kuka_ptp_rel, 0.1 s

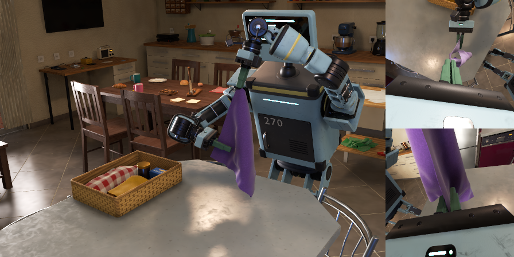R joints 82 23 -45 77 120 -79 -62, 529 -21 1100, -26 91 -31, 96 27 0, 5. L joints 144 10 -77 64 104 -103 -23, 514 20 1351, 29 -17 -94, -95 -13 -27, 1. Torso joints 456. Base. Camera 1773 805 1685, -74 -59 -32, -62 79 -3

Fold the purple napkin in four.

R: PTP_REL {A1 -0.02, A2 -0.03, A3 0.01, A4 -0.13, A5 0.00, A6 -0.05, A7 -0.11}
R: GRIP(7.7)
L: PTP_REL {A1 -0.01, A2 -0.03, A3 -0.01, A4 -0.06, A5 -0.01, A6 0.00, A7 -0.03}
L: GRIP(0.0)
